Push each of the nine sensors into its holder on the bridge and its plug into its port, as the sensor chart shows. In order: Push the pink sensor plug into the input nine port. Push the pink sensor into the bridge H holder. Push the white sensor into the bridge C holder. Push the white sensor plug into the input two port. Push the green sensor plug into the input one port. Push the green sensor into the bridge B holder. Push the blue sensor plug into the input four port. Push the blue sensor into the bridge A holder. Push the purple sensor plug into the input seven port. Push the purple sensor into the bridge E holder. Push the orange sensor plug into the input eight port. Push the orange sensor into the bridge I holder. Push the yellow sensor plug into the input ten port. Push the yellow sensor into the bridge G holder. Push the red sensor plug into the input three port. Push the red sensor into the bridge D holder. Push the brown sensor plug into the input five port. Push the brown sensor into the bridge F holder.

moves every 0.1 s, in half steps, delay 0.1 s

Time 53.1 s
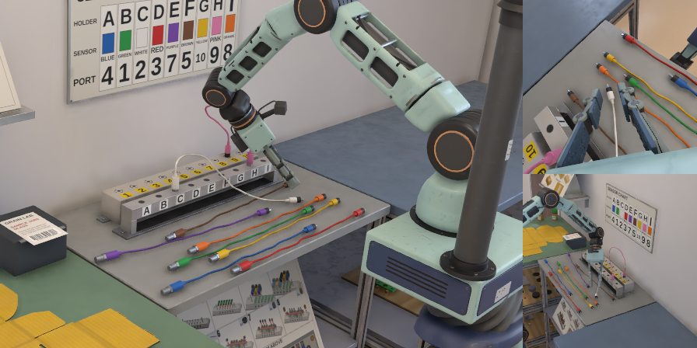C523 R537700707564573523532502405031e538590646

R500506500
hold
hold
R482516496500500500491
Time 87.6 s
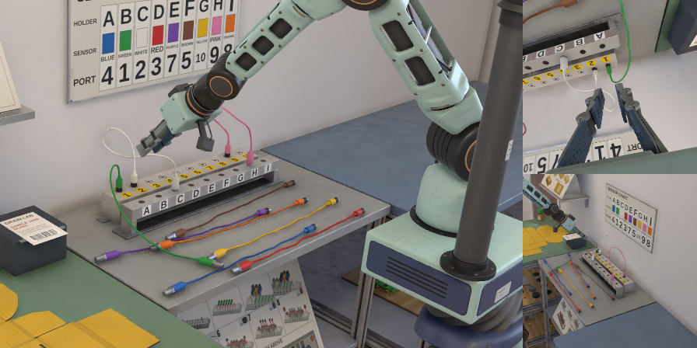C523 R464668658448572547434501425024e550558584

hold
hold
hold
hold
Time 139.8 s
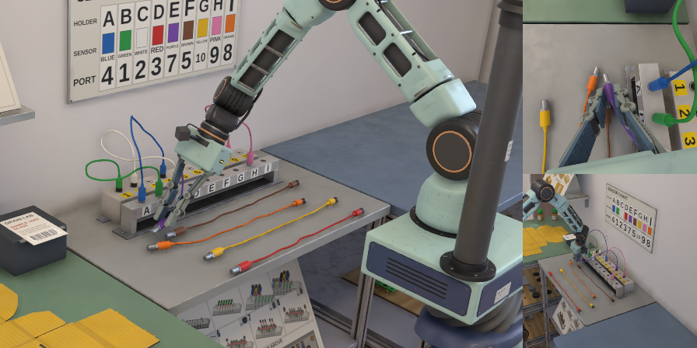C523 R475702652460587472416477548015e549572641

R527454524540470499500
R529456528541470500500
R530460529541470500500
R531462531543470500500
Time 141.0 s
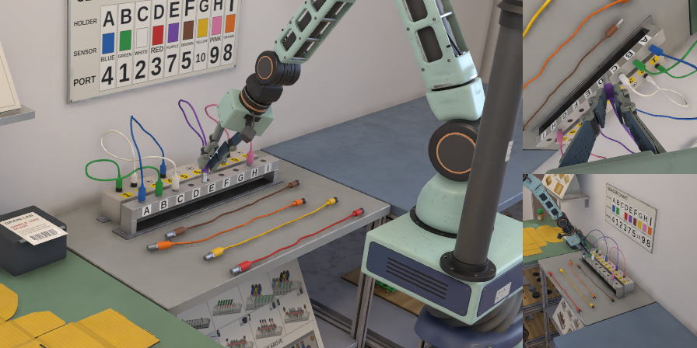C523 R494679675457584533415474455014e567550621

R513504557541470500500
R505510556541472500500
R498522551535476502500
R490526544528482501500
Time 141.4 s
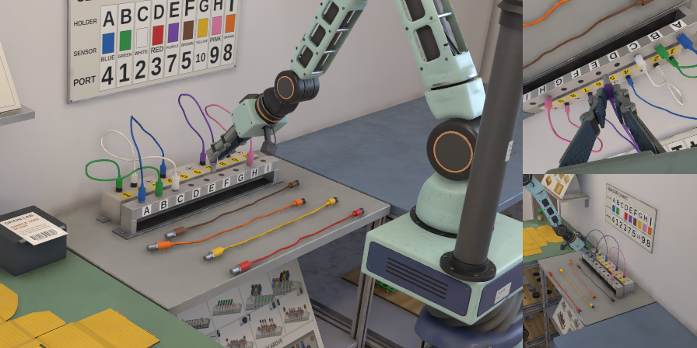C523 R497680689446570547429493430014e565555630

R486524533516490500500
R486518521
R492510511
hold
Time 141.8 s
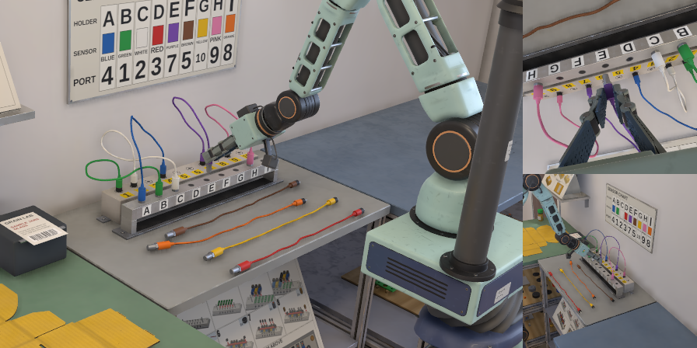C523 R494685695443565550434500425014e561559635

hold
hold
hold
R503510496499500507500
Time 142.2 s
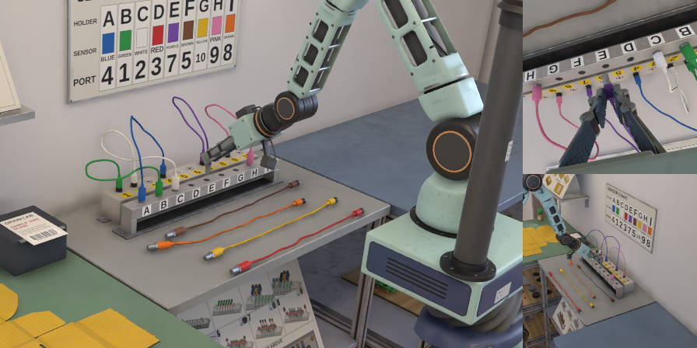C523 R494685695443565550434500425014e560560635

R502518492500500513500
R501518493501500511500
R501514497500500504500
R500512500
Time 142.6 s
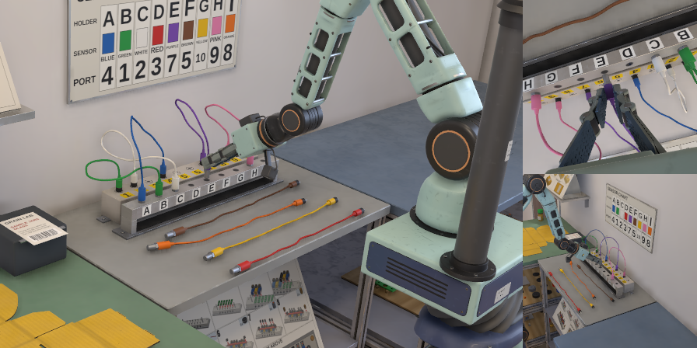C523 R494689694439561550434496425014e559563639

R500512500
R500514500
R500516500
R498518501
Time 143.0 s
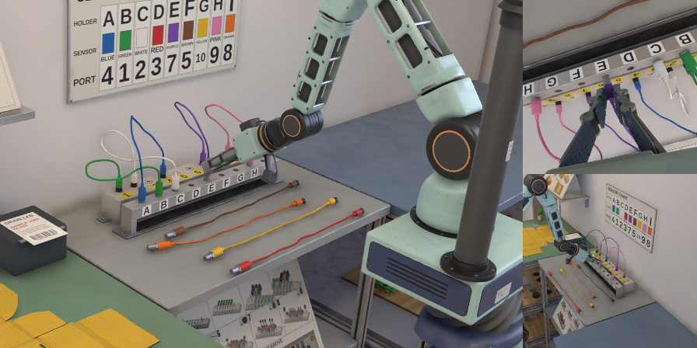C523 R494691694438560550434495425014e558564640

R500520500
R502518499
R501522497
R501528497
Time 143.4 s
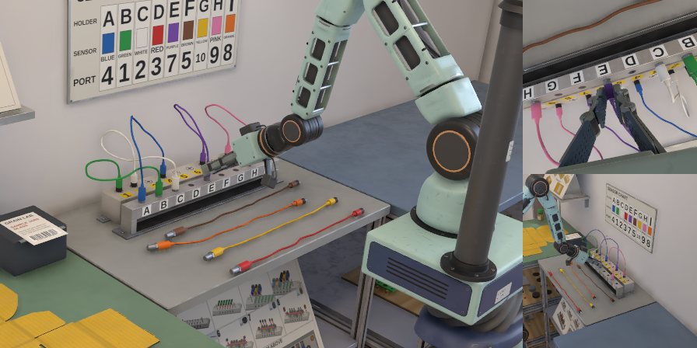C523 R494693694437559551434495425014e556567642

R501532497
hold
hold
R502514499
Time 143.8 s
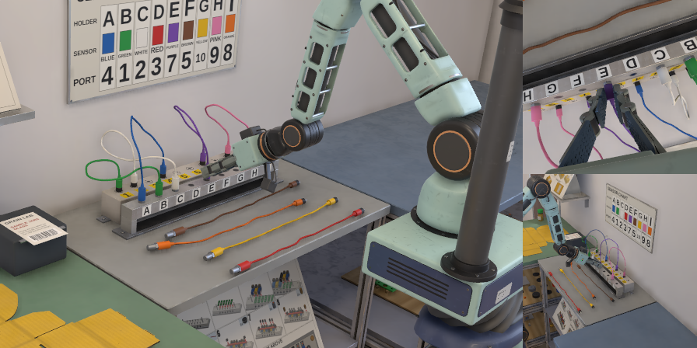C523 R494694694437558552434496425014e555568643

R500506500
R500500500
R500496500
hold
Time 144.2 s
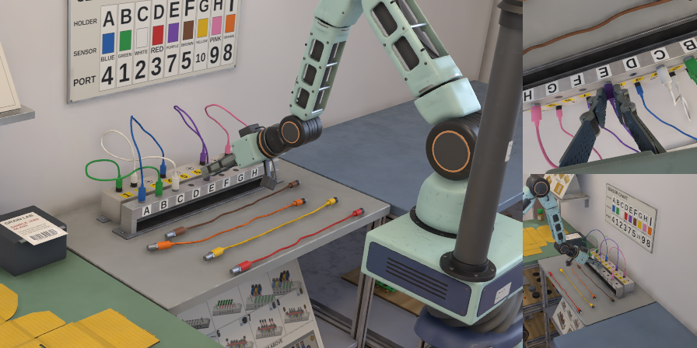C523 R494693694438560551434496425014e556567642

R500496500
hold
hold
R500500500
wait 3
R500500500500500500511
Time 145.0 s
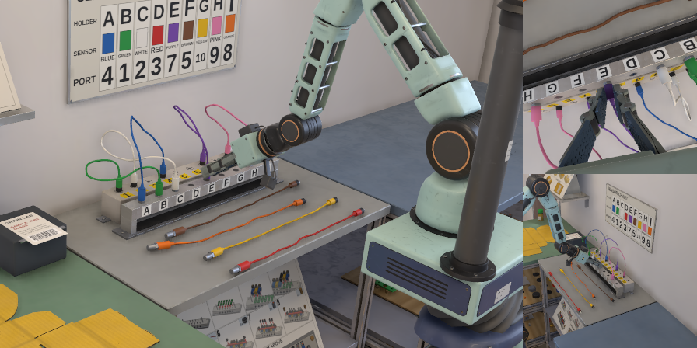C523 R494693694439561550434496425014e556567642

hold
hold
hold
R503498496
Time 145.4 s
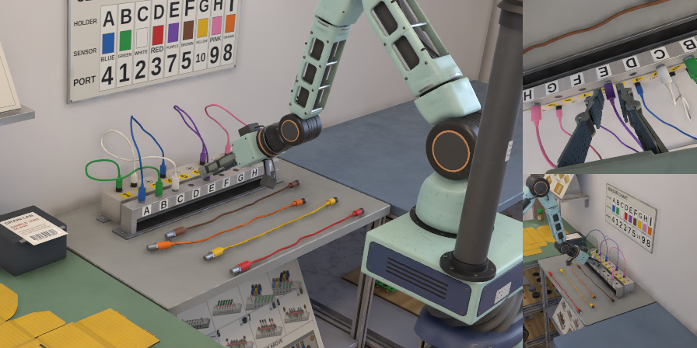C523 R494693694439561550434496425026e556567642

R510490490
R518478483
R529468478
R535466472
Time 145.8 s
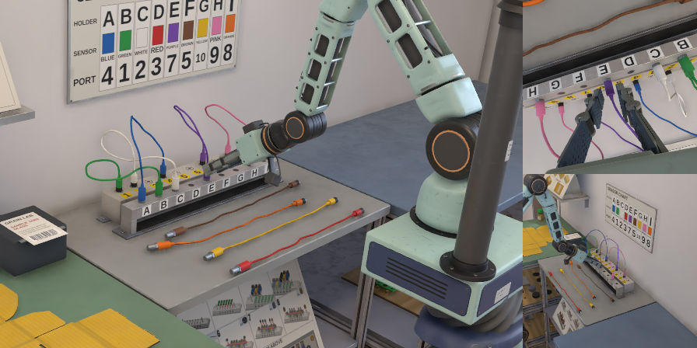C523 R498689691439561550434496425026e560562638

R533468473
R525476480
R513490491
hold
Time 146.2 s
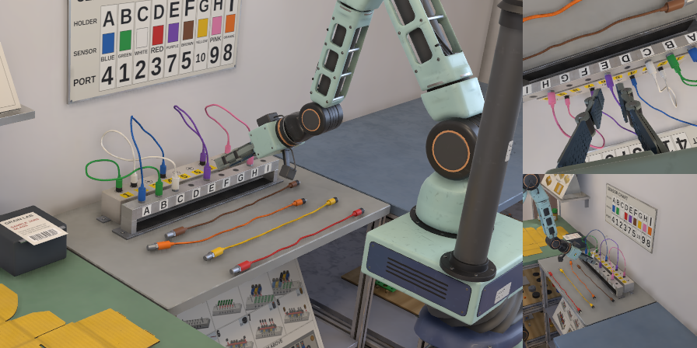C523 R503684686438561550434496425026e565557634

hold
hold
R512492498500490484505
R524488498501480468500
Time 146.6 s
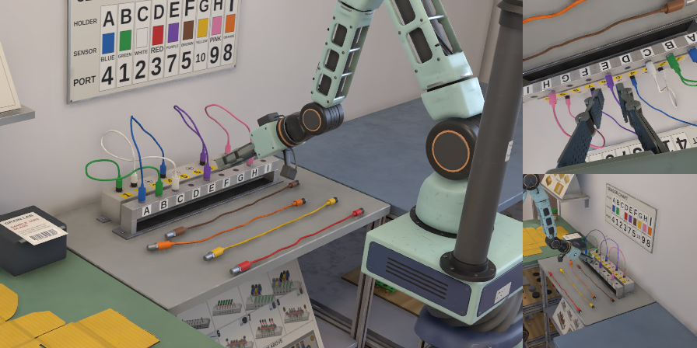C523 R504684686440564549436499423026e566555633

R536490503501476461500
R543498508501474456500
R544502515500472454500
R545504516501472452500
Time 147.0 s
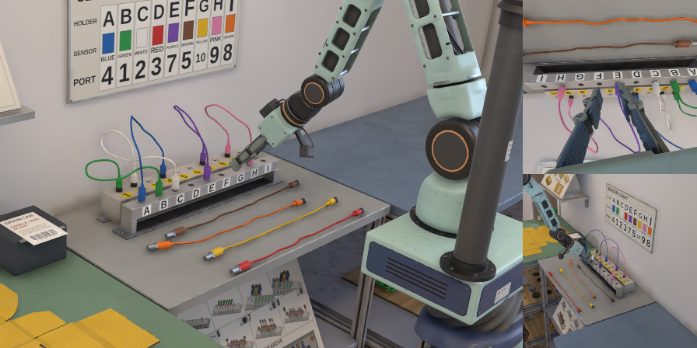C523 R513682688454580538456517412031e575550629

R544508517502472453500
R541510517502472453500
R540512519502474453500
R537514519502474453500
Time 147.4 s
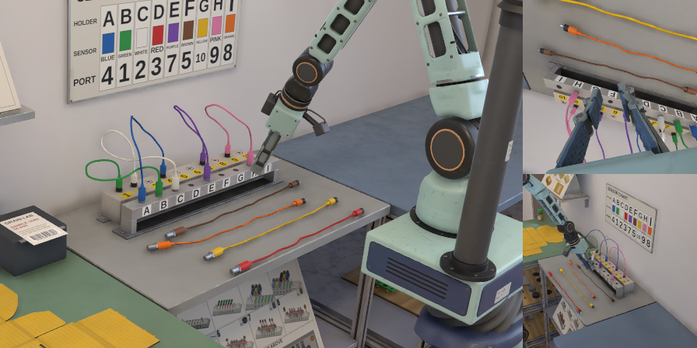C523 R522684692478592533484529406031e576550631

R537516519502472453500
R536516519502472453500
R535518518502472453500
R535520518502472453500
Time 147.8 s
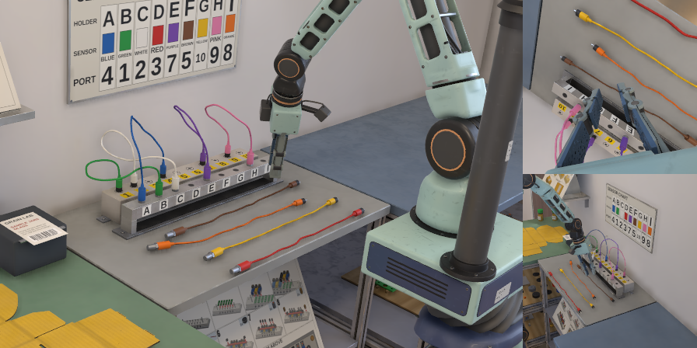C523 R530688696504595532516531406031e570555635

R533522519502472453500
R530524518504474452500
R529528516504474452500
R528530514502472453500
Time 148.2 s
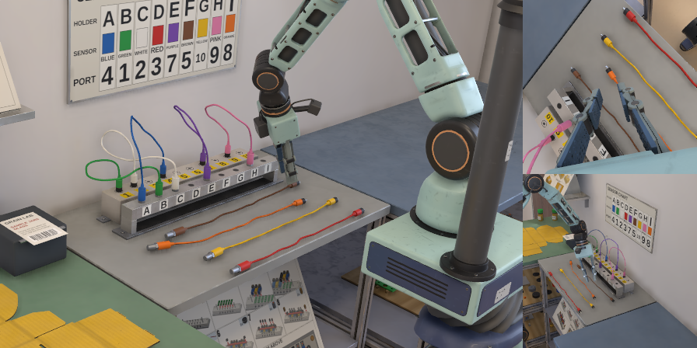C523 R536692699527590536541523412031e562560638

R525534514502470453500
R519534510503472455500
R510530506504476461500
R504524503503482471500
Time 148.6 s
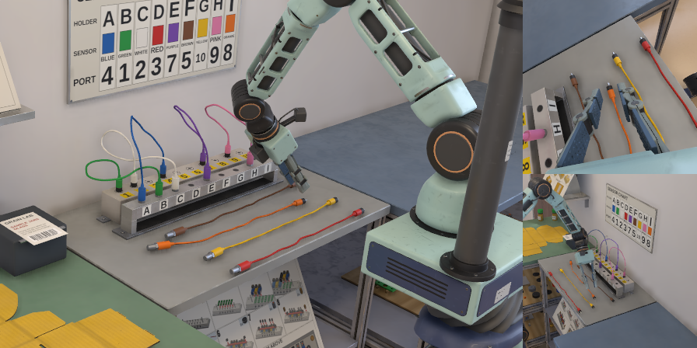C523 R541699702547576544564505423031e549572640

R503512501502490483500
hold
R500500500
hold
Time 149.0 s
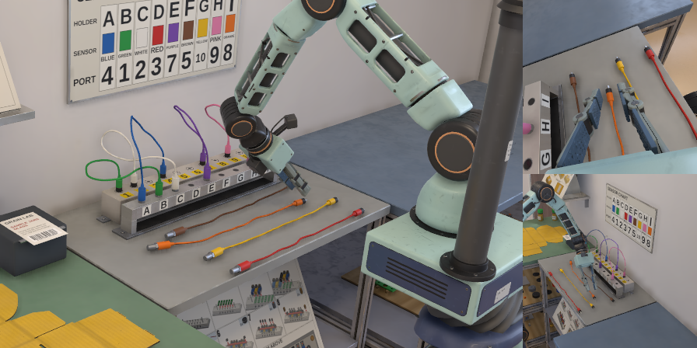C523 R542702703552570549569499428031e543578639

R500504500498500501491
R501516506
R505530513501502502500
R505532513
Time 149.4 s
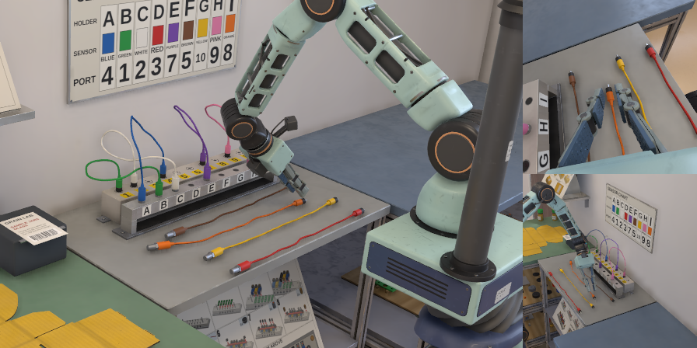C523 R542704703551571548569499428022e542579640

R503528510
R501524506
R501520502
R500512500
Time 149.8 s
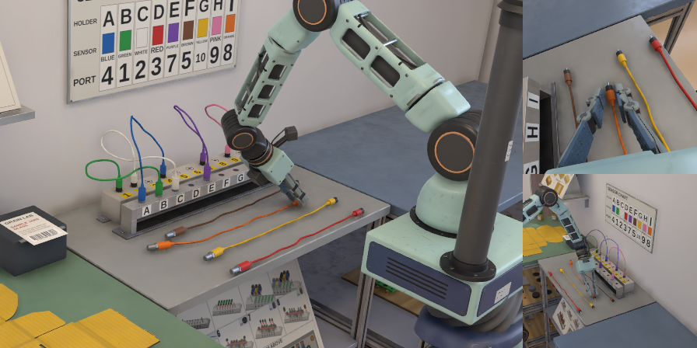C523 R543711705552571548568500427022e540584643

R500508500
hold
hold
R500504500498500501478
hold
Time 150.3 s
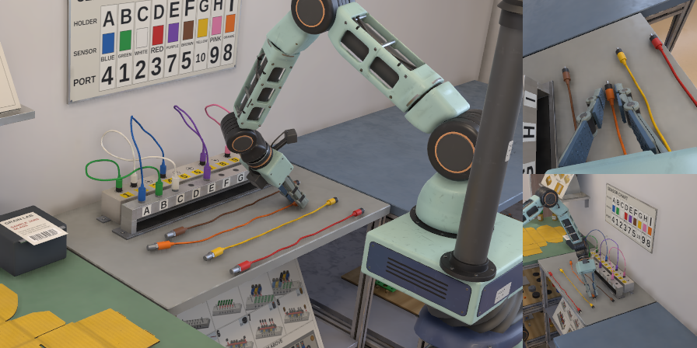C523 R543711705552571548568500427021e540585643

R498504501
hold
hold
hold
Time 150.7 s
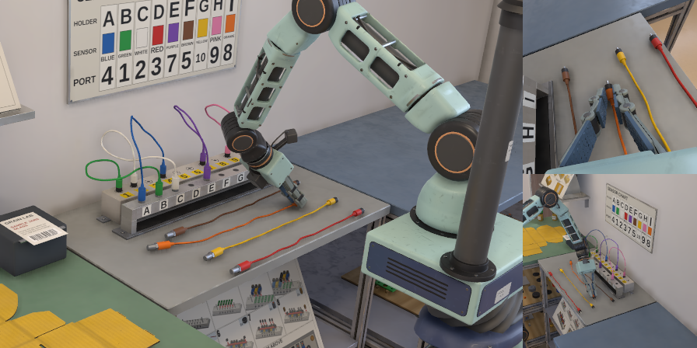C523 R543711705552571548568499427012e540585643

hold
hold
R499484503500514521500
R499462503500528541500
R497440504497536554500
